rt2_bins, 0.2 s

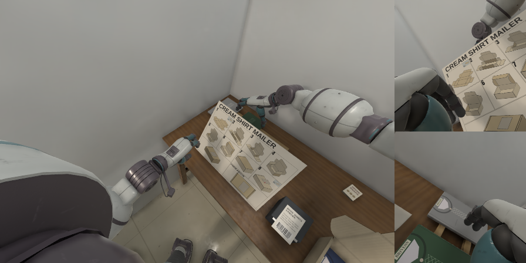R 753 -62 102, 0 0 -100, 50 87 0, 119, tips 21 -28 144, 30 143 145, 6 144 146. L 419 160 147, 55 -18 -82, -78 26 -57, 37, tips 21 -29 153, 30 -87 154, 6 -87 155. Base. Camera 102 24 756, 56 20 -80, 33 -94 0

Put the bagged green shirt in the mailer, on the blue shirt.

0 128 128 111 128 128 128 0 128 128 128 128 128 128 128 128 128 128 128 128 128 128 128 175 128 128 128 128 128 128 128 128 128 128 128 128
